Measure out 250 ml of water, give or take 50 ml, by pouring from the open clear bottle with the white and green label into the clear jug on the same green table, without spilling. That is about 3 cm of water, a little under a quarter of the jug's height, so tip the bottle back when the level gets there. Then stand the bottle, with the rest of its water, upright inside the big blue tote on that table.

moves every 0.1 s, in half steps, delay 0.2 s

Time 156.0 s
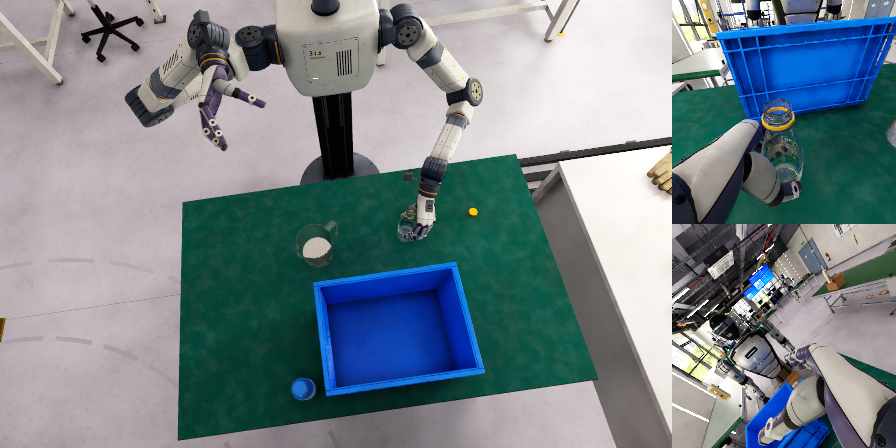C567 R439670380574524437435504424096t515488623i521606624m504606625r487607622l472604602e359714432 L540819378449584483477505597048t517486625i521424626m504421626r487426622l472431609e595781485

Lt500505500i500495500m500495500r500495500l500494500
L500502500t499509500i500489500m500489500r501491500l500482500
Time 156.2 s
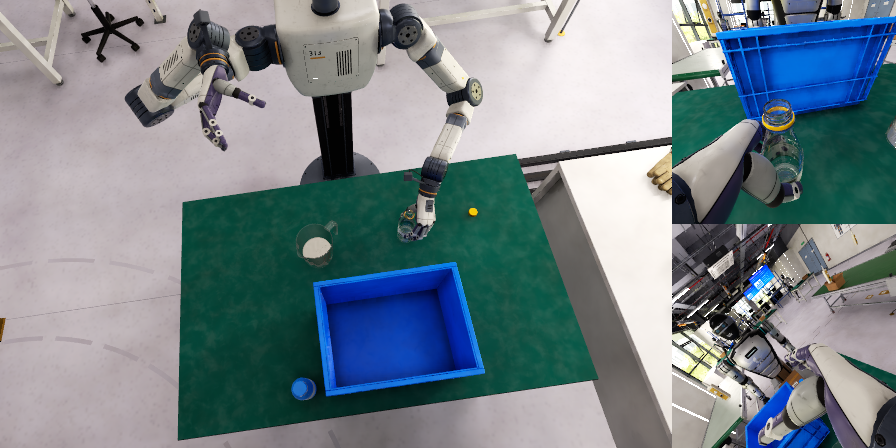C567 R439670380574524438435504424096t515488623i521606624m504606625r487607622l472604602e359714432 L540819378449584483477505597052t517488625i521423626m503420626r487425622l472429609e595781485

Lt498506500m500492500r500489500
Lt498502500i500495500m501498500r500492500
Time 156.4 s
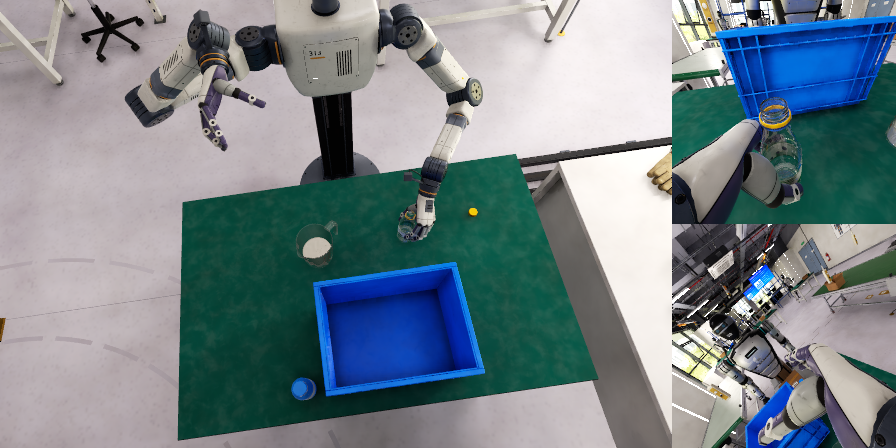C567 R439670380574524438435504424096t515488623i521606624m504606625r487607622l472604602e359714432 L540819378449584483477505597061t517492625i521418626m503415626r487420622l472421610e595781485

L500496500l501498499
L500486500501500498500i500501500
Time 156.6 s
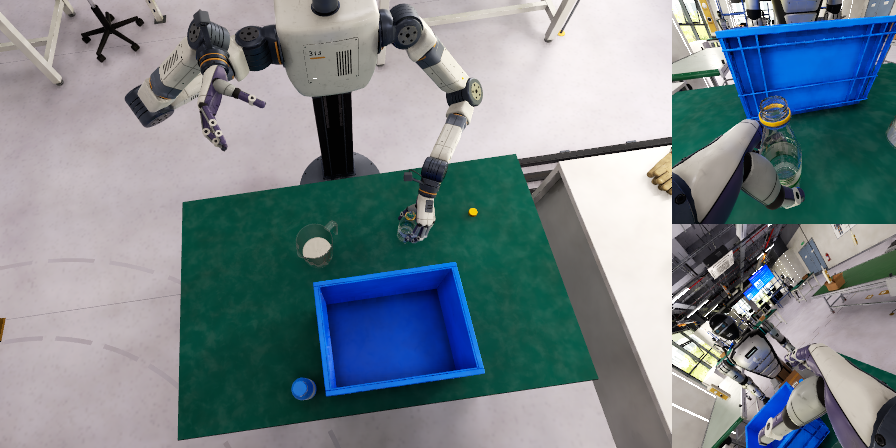C567 R439670380574524437435504424096t515488623i521606624m504606625r487607622l472604602e359714432 L540819378449584483477505597068t515495625i521412626m504411626r487413622l472411609e595781485

L500472502503500497500t500499500m500501500
L500450502505500495500
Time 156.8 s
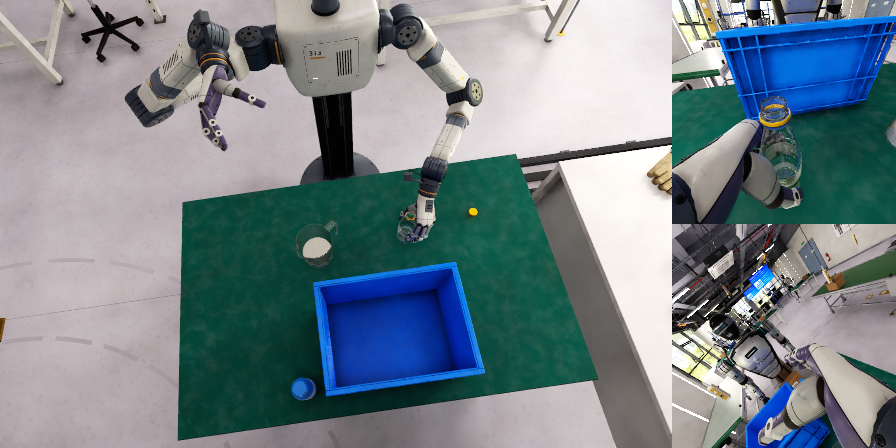C567 R439670380574524438435504424096t515488623i521606624m504606625r487607622l472604602e359714432 L540818378449585484477505597066t515494625i521413626m504412626r487413622l473412609e595781485

L500434502508498492500e519476475
L500432502508498492500
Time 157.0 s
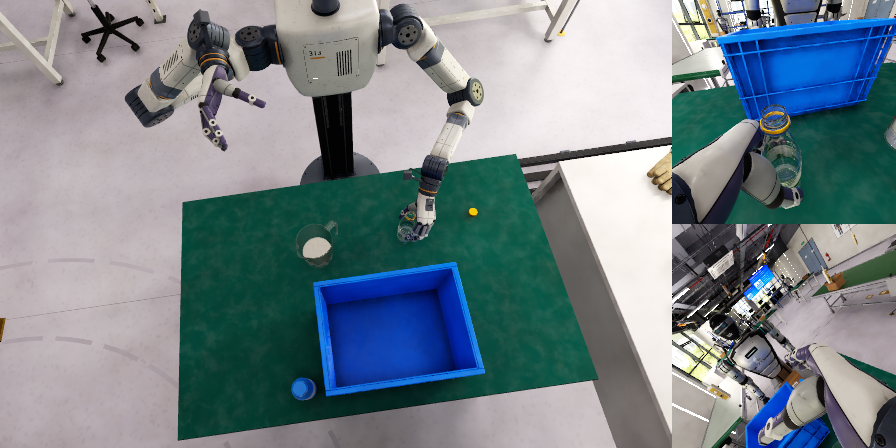C567 R439670380574524438435504424096t515488623i521606624m504606625r487607622l472604602e359714432 L540812378451586485477503597066t515494625i521413626m504413626r487412622l473411609e596780483

L500448502507500494500
L500470502
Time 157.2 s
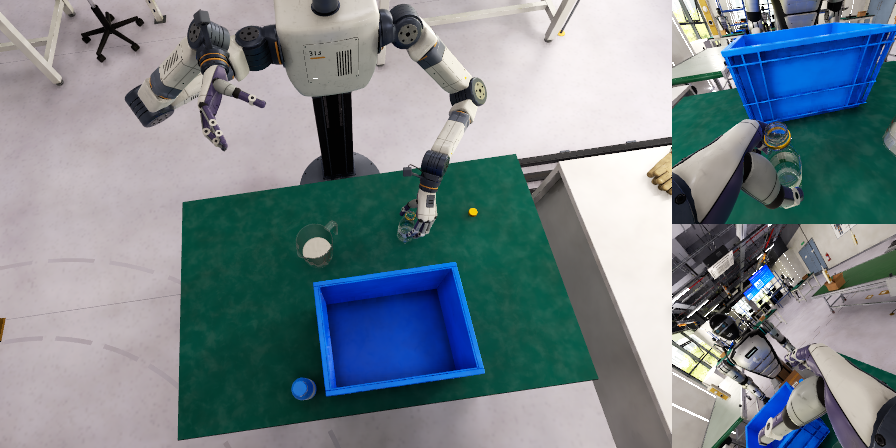C567 R439670380574524437435504424096t515488623i521606624m504606625r487607622l472604602e359714432 L540806379454588487476501597066t515494625i521413626m504413626r487412622l473411609e598777480

hold
hold
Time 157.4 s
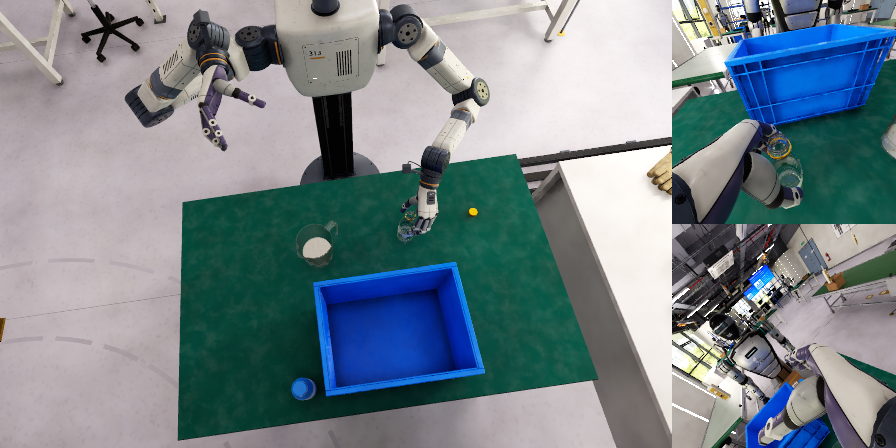C567 R439670380574524437435504424096t515488623i521606624m504606625r487607622l472604602e359714432 L540804379454588488476500597066t515493625i521413626m504413626r487412622l473411609e599776479

hold
Lt500496500i500504500m500505500r500505500l500506500
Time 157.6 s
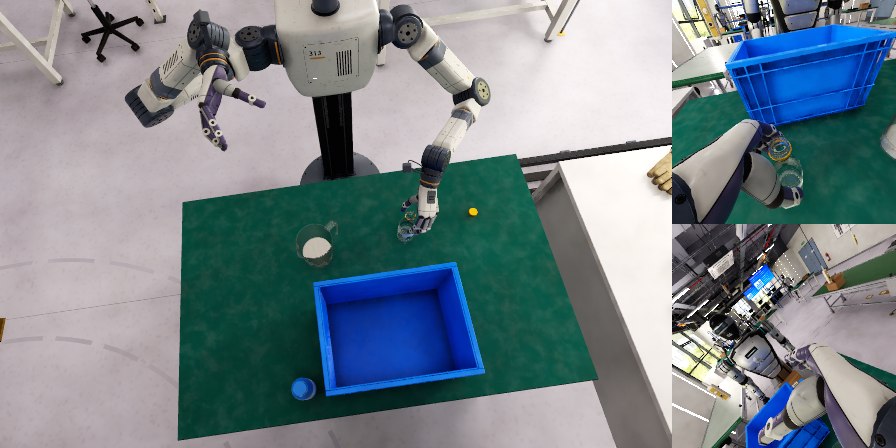C567 R439670380574524437435504424096t515488623i521606624m504606625r487607622l472604602e359714432 L540803379454588488476500597066t515493625i521413626m504413626r487412622l473411609e599776479

hold
Lt500496500i500504500m500505500r500505500l500505500
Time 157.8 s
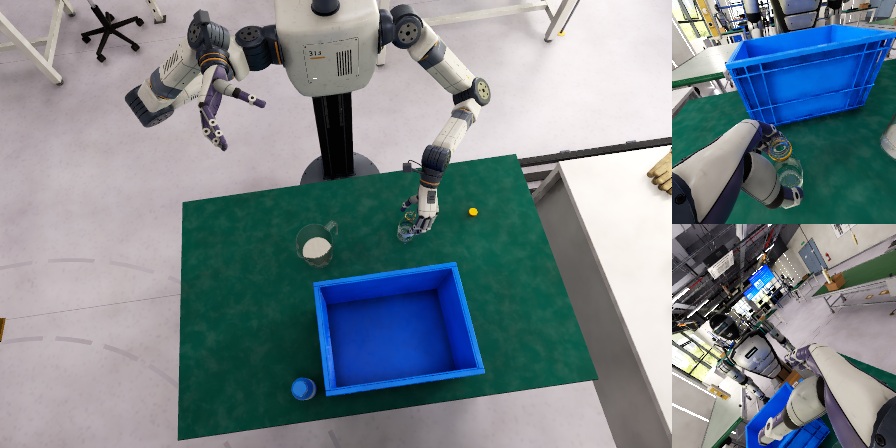C567 R439670380574524438435504424096t515488623i521606624m504606625r487607622l472604602e359714432 L540803379454588488476500597064t515493625i521414626m504414626r487413622l473413609e599776479

Lt500496500i500504500m500505500r500505500l500505500
Lt500496500i500505500m500505500r500505500l500506500
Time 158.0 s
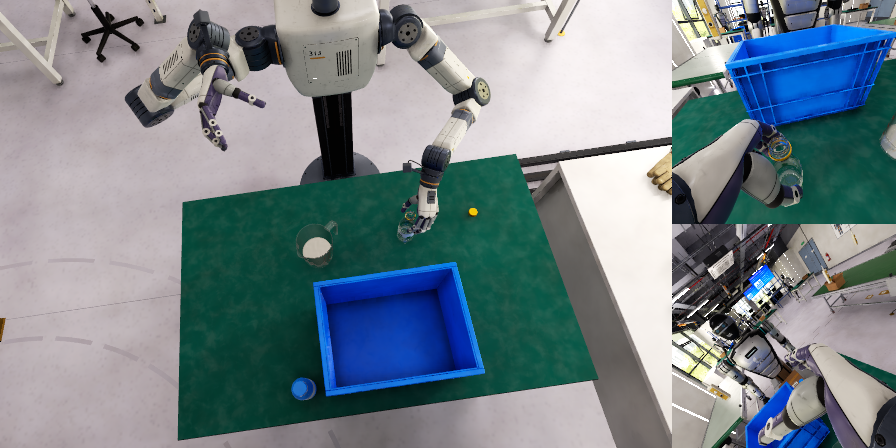C567 R439670380574524438435504424096t515488623i521606624m504606625r487607622l472604602e359714432 L540803379454588489476500597058t515490625i521417626m504418626r487417622l473417609e599776479

Lt500496500i500505500m500505500r500505500l500505500
Lt500496500i500505500m500506500r500505500l500505500
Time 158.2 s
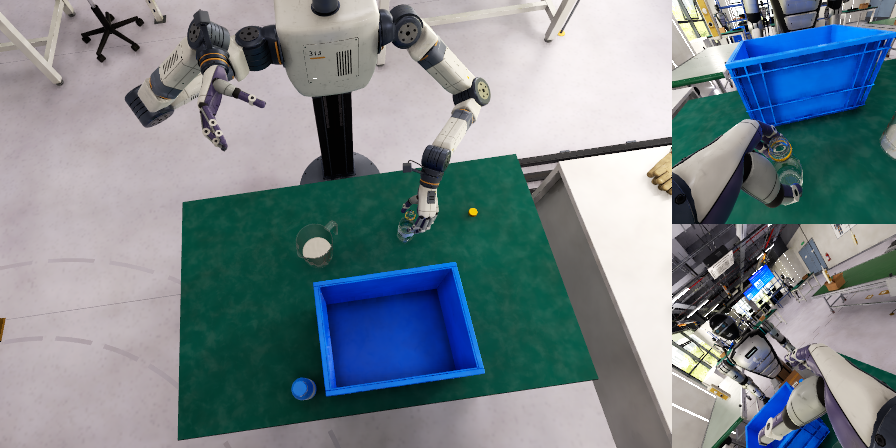C567 R439670380574524438435504424096t515488623i521606624m504606625r487607622l472604602e359714432 L540803379454588488476500597051t515487625i521421626m504421626r487421622l473422609e599776479

Lt500496500i500506500m500506500r500505500l500505500
Lt500496500i500506500m500506500r500505500l500505500
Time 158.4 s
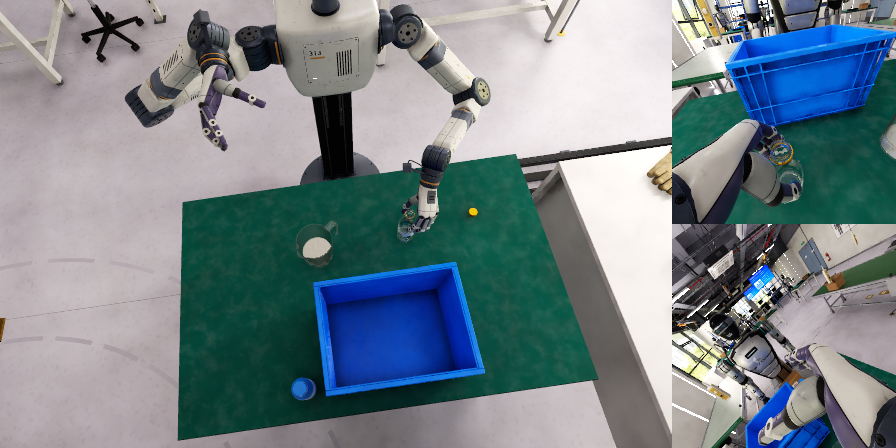C567 R439670380574524438435504424096t515488623i521606624m504606625r487607622l472604602e359714432 L540803379454588488476500597045t515485625i521424626m504425626r487424622l473425609e599776479

Lt499500500i500506500m500500499r500505500l500505500
Li500506500r500505500l500505500
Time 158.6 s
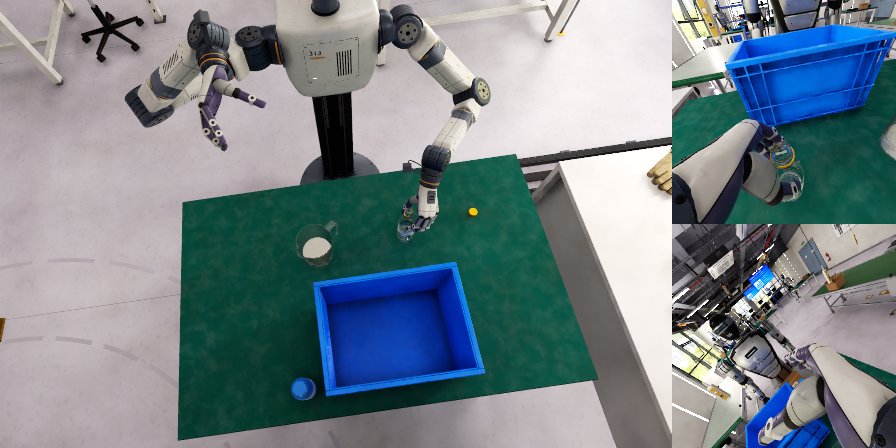C567 R439670380574524438435504424096t515488623i521606624m504606625r487607622l472604602e359714432 L540803379454588488476500597043t515484625i521427626m504426626r487427622l472427609e599776479

Li500506500r500505500l500505500
Lt500498499i500502499l500501500
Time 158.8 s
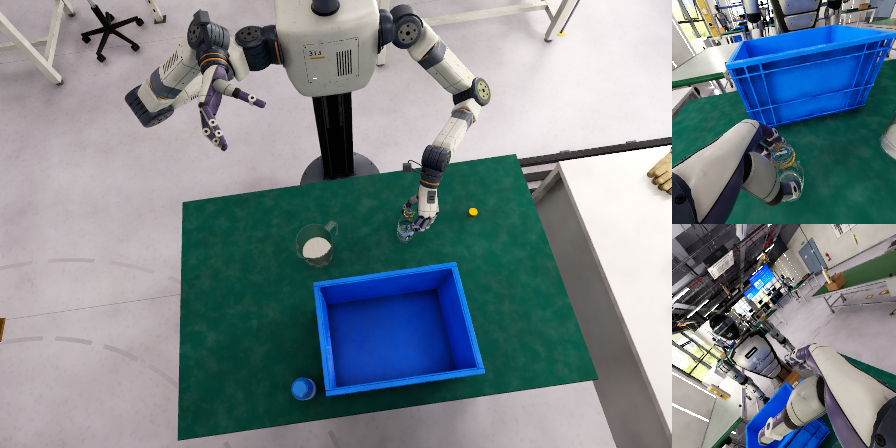C567 R439670380574524438435504424096t515488623i521606624m504606625r487607622l472604602e359714432 L540803379454588488476500597042t515485625i521431626m504425625r487431622l472431609e599776479

Lt501488499i500504499m500502500
Lt502481497i500507498m500504499r501502499
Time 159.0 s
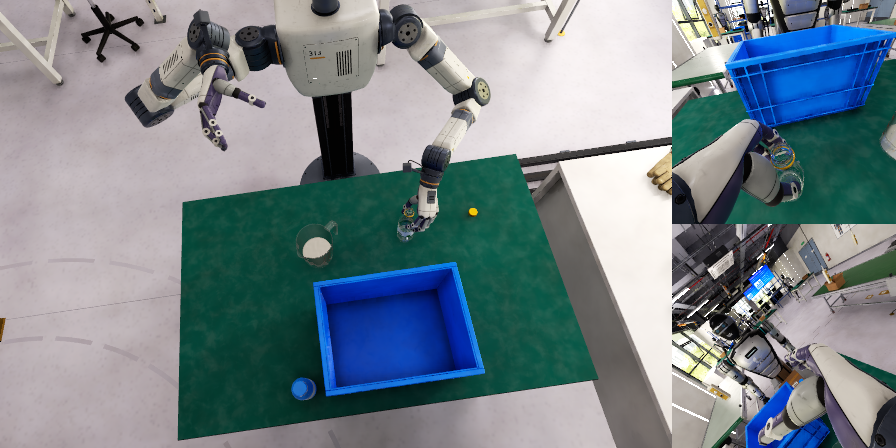C567 R439670380574524438435504424096t515488623i521606624m504606625r487607622l472604602e359714432 L540803379454588488476500597042t515486625i521432626m504425625r487433622l472433609e599776479

Lt502478496i499510497m500505499r501504499
L500494500t501479496i499512497m500506499
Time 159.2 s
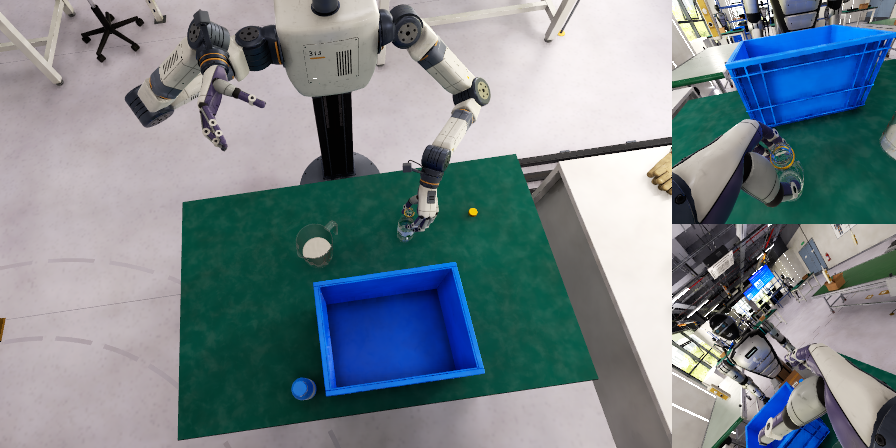C567 R439670380574524437435504424096t515488623i521606624m504606625r487607622l472604602e359714432 L540803379454588488476500597039t515483624i521431626m504426625r487432622l472432609e599776479

L500482500501496498500t501478496i499513497m500507499l500502500
L503456497502492500500t501478495
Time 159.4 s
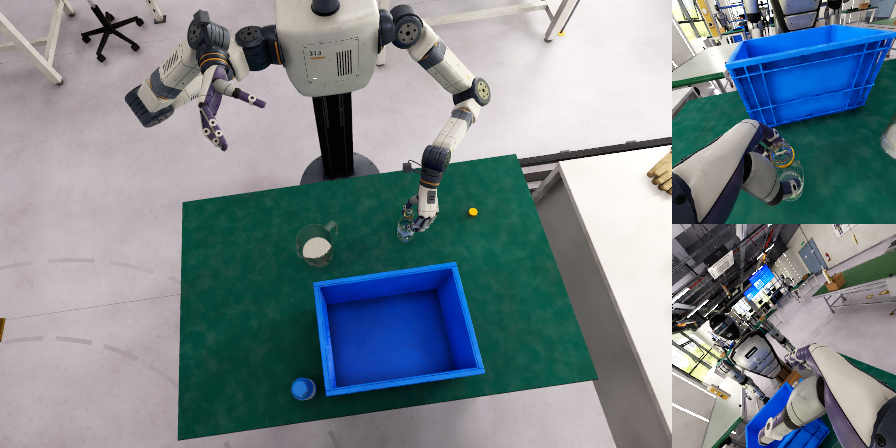C567 R439670380574524438435504424096t515488623i521606624m504606625r487607622l472604602e359714432 L540803379454588489476500597038t516482624i521431625m504427625r488433622l472432609e599776479

L509428494500490500500i500514496m500507498r500503499
L520408487500488500500t501477495i500515496
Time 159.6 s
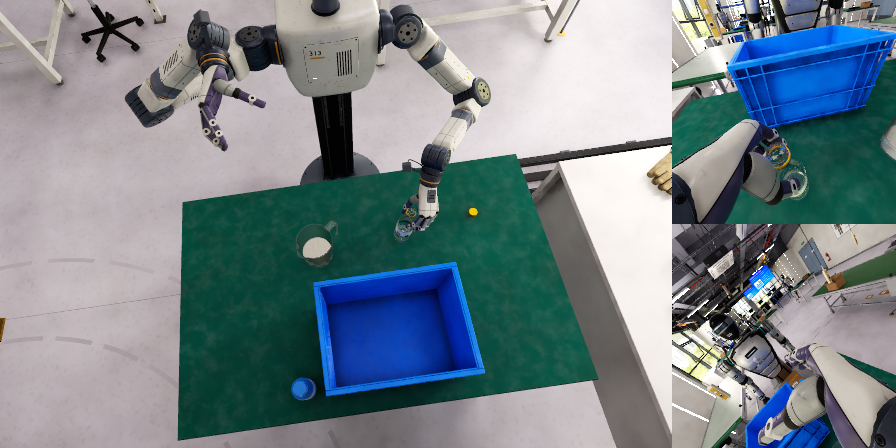C567 R439670380574524437435504424096t515488623i521606624m504606625r487607622l472604602e359714432 L541800379455589488474500596037t516481625i521431626m504427625r488433622l472433609e599775478

L533402482500486500500t501474493i499516495m500508497r500504499
L544404475500486500500t501471492i499517495m500509498
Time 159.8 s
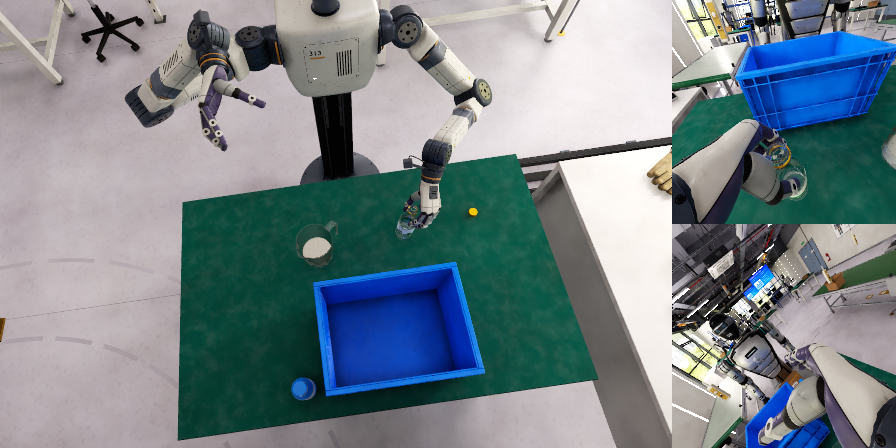C567 R439670380574524437435504424096t515488623i521606624m504606625r487607622l472604602e359714432 L542791377456588486470500595037t516481625i521431626m504427625r487434621l472433609e600773475

L553408471500486500500t501470491i499518494m500509497
L560414466500488500500
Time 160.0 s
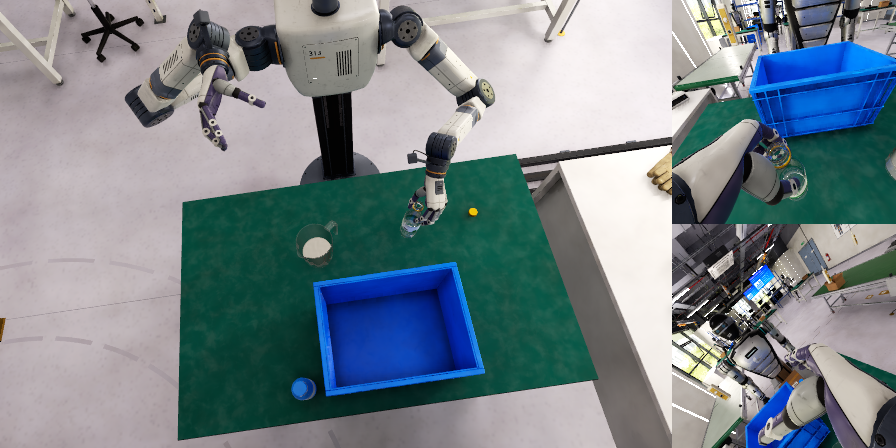C567 R439670380574524437435504424096t515488623i521606624m504606625r487607622l472604602e359714432 L546782375456588484465500594037t516481624i521432626m504427625r487434621l472434609e601770472

L567420462500488500500m501509497r501504499
L572426459500488500500
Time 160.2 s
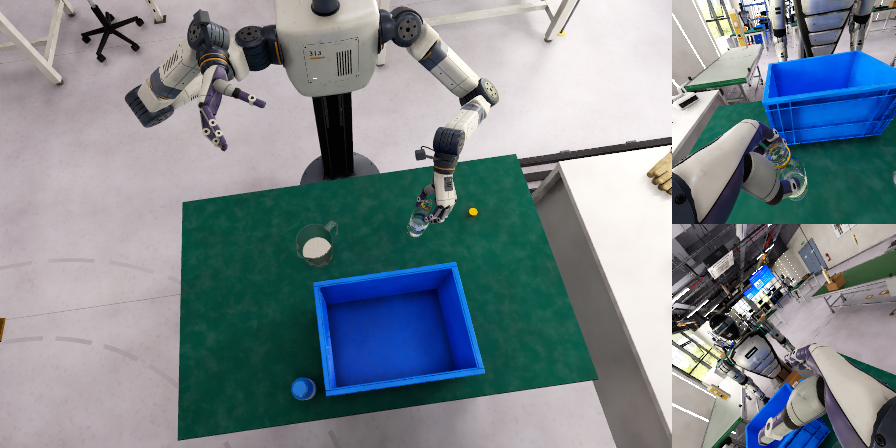C567 R439670380574524437435504424096t515488623i521606624m504606625r487607622l472604602e359714432 L552773372457588482461500592036t516481624i521432626m504427625r487434622l472434609e602767468

L576430456500488500500
L578436455500490500500
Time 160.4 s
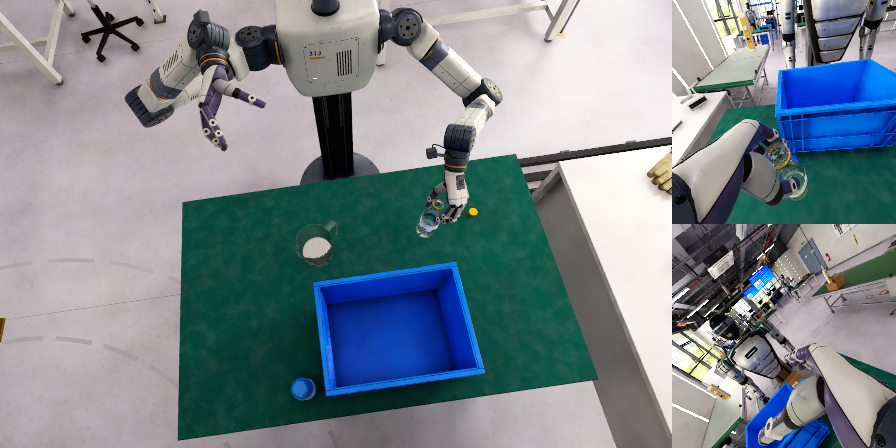C567 R439670380574524437435504424096t515488623i521606624m504606625r487607622l472604602e359714432 L561764367458588480457499590036t516481624i521432625m504427625r487434622l472434609e603763465

L579438453500490498500
L582444454500490498500
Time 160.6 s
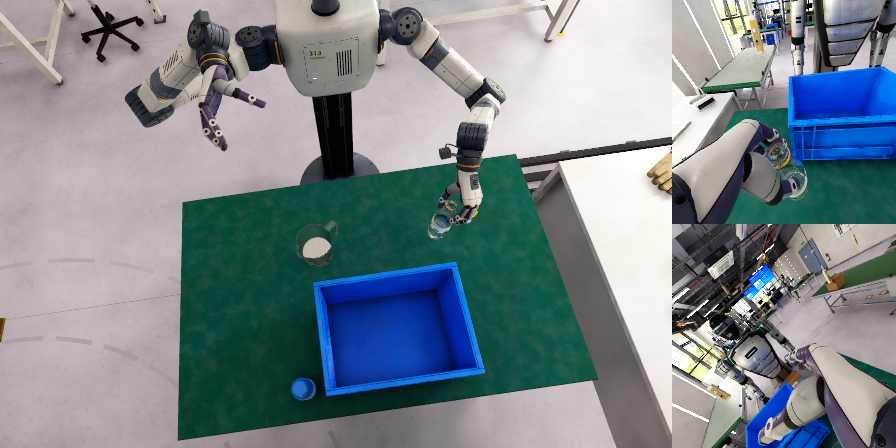C567 R439670380574524437435504424096t515488623i521606624m504606625r487607622l472604602e359714432 L567759363458588479454499589036t516481624i521432625m504427625r487434622l472434609e604759462

L583446452498490500500
L585450451498490500500
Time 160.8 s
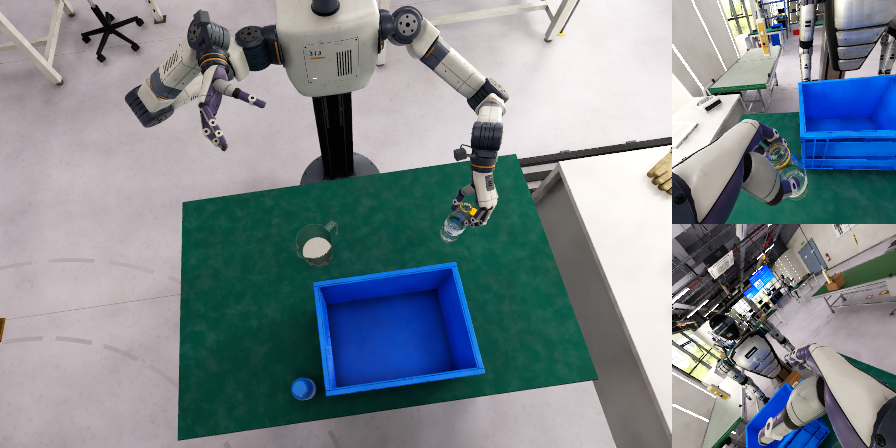C567 R439670380574524437435504424096t515488623i521606624m504606625r487607622l472604602e359714432 L575754358459589478451500587036t516481624i521432625m504427625r487434622l472434609e604755458

L587454451500490500500
L587456451500492498500
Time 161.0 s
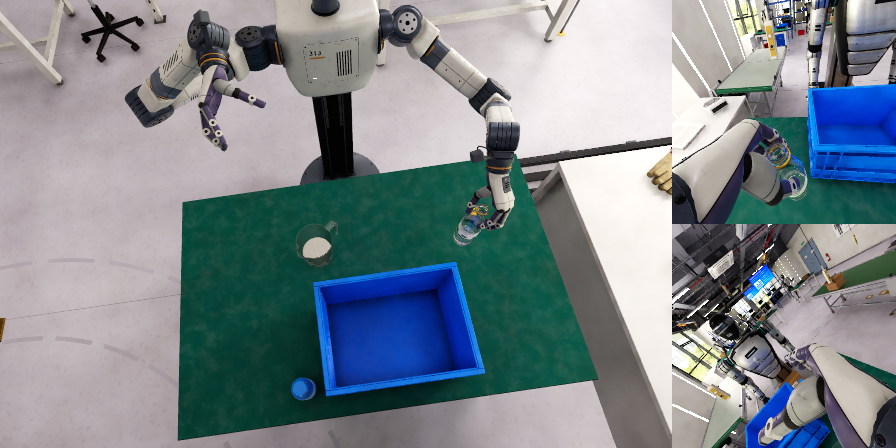C567 R439670380574524437435504424096t515488623i521606624m504606625r487607622l472604602e359714432 L585747352460588476448500585036t516481624i521432625m504427625r487434622l472434609e604752455

R500500500 L587458449500492498500
L587460449500492498500
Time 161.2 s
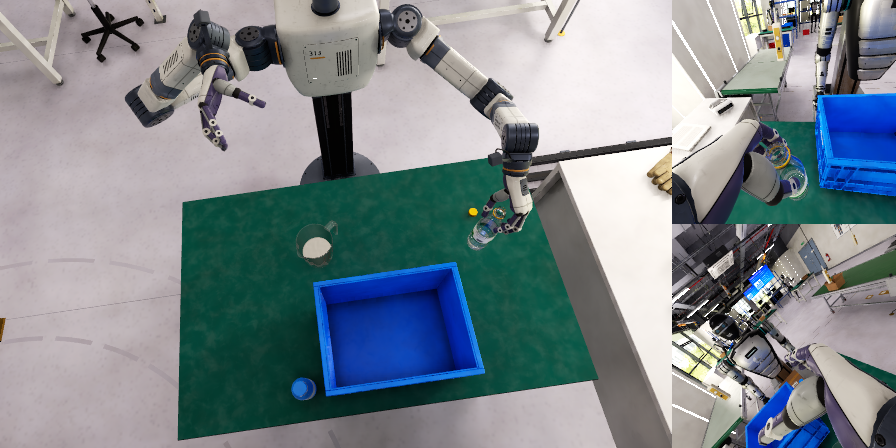C567 R439670380574524437435504424096t515488623i521606624m504606625r487607622l472604602e359714432 L592744348460588476446499584036t516481624i521432625m504427625r487434622l472434609e603747451

L591462448500490498500
L585466451498492499500
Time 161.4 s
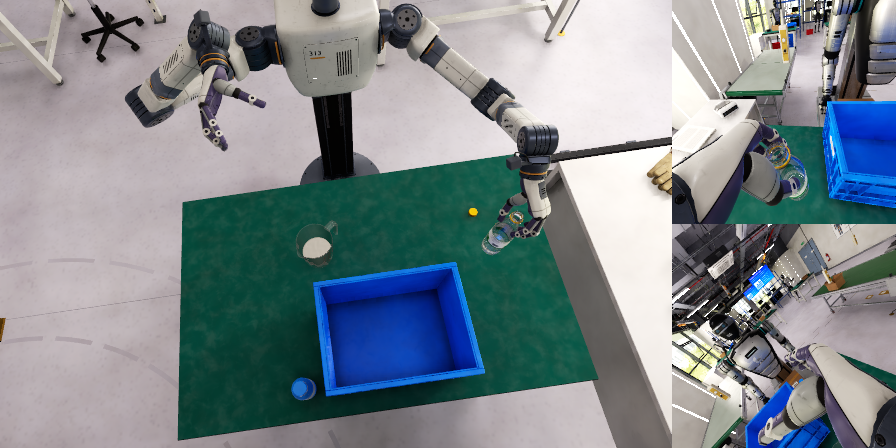C567 R439670380574524437435504424096t515488623i521606624m504606625r487607622l472604602e359714432 L602739342461589475444499583036t516481624i521432625m504427625r487434622l472434609e601742446

L579468453498492499500
L561476463
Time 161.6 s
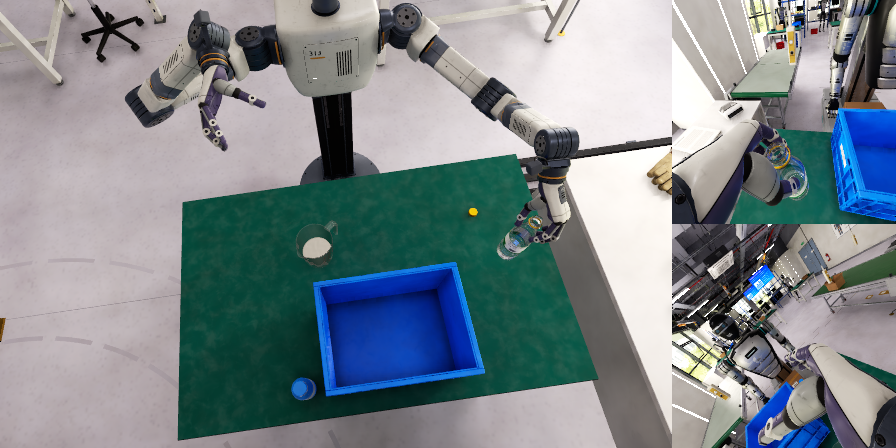C567 R439670380574524437435504424096t515488623i521606624m504606625r487607622l472604602e359714432 L611736337462588473442500581036t516481624i521432625m504427625r487434622l472434609e599736441

L540484476500496498500
L522492489
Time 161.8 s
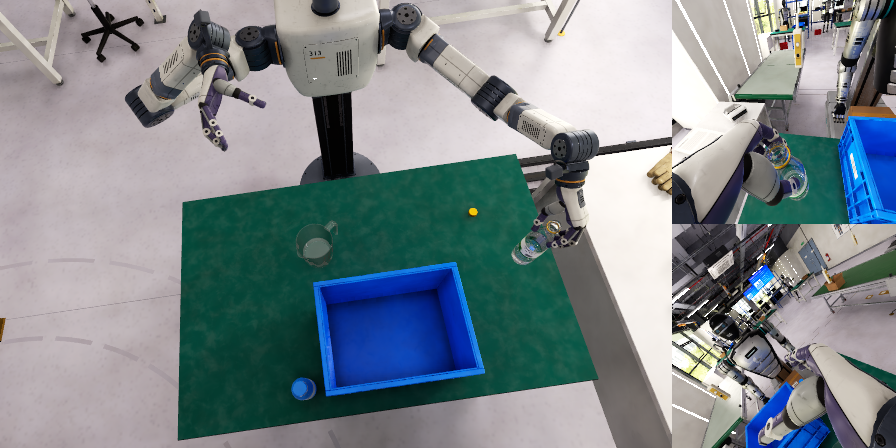C567 R439670380574524437435504424096t515488623i521606624m504606625r487607622l472604602e359714432 L617734333462588473441500581036t515481624i521432625m504427625r487434622l472434609e597729437

hold
hold
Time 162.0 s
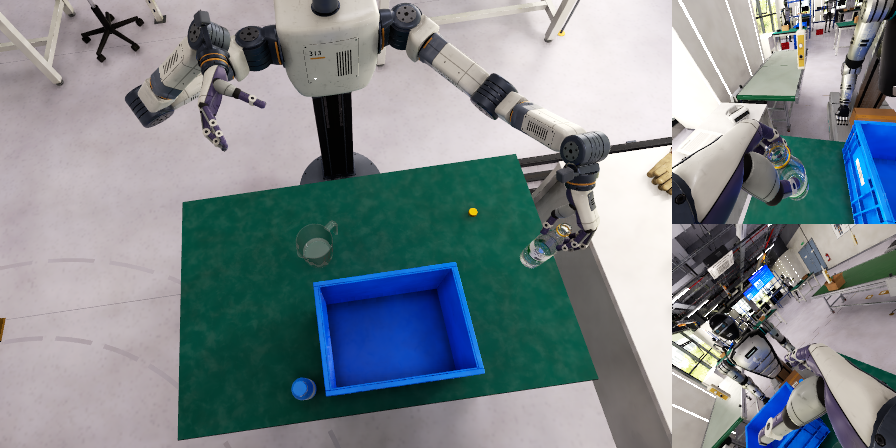C567 R439670380574524437435504424096t515488623i521606624m504606625r487607622l472604602e359714432 L618733332463589472440500580036t515481624i521432625m504427625r487434622l472434609e595726436

hold
B500500499
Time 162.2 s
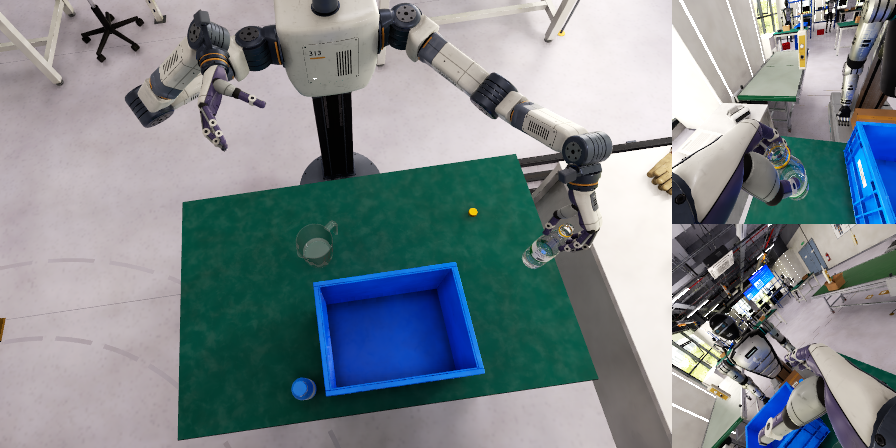C567 R439670380574524438435504424096t515488623i521606624m504606625r487607622l472604602e359714432 L618733332463589472440500580036t515481624i521432625m504427625r487434622l472434609e595726436

B500499493
B500499481
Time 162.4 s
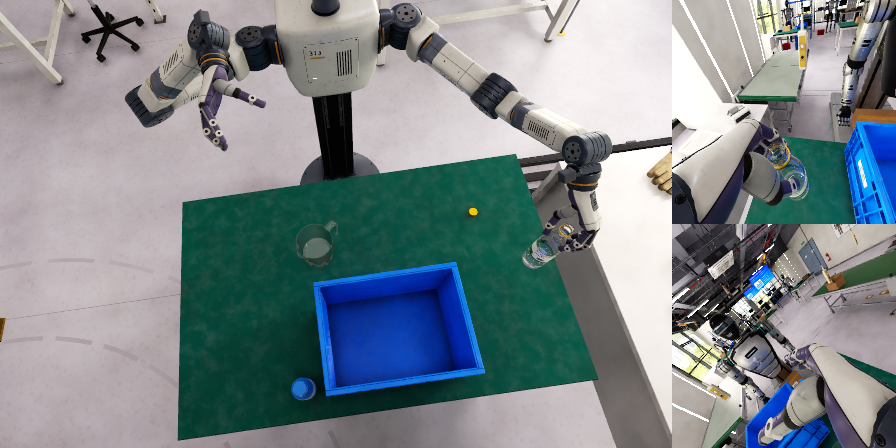C567 R439670380574524437435504424096t515488623i521606624m504606625r487607622l472604602e359714432 L618733332463589472440500580036t515481624i521432625m504427625r487434622l472434609e595726436

B500498466
Lt500470492 B500497452
